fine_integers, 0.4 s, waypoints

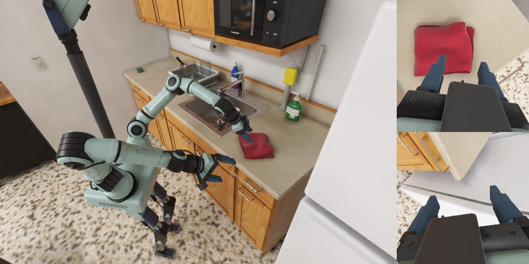R 478 -110 1070, 75 34 -57, 52 24 82, 94. L 584 154 1039, 55 10 -83, -1 -99 -13, 60. Camera 510 -637 1706, -18 76 -63, 98 15 -10
47768,-10954,106964,13033,20309,10591,9388,58365,15422,103914,-28909,661,-8729,6005

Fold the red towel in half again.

47764,-10957,106968,13031,20310,10597,9388,60057,16864,102711,-29909,-2194,-8033,6005
